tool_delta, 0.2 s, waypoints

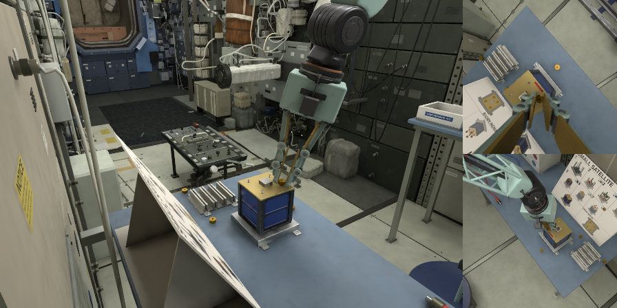R 125 352 648, -24 97 2, 92 24 -30, 17. Camera 1327, -1 42 91, 100 1 0

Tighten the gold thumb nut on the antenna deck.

R500500501499500541496
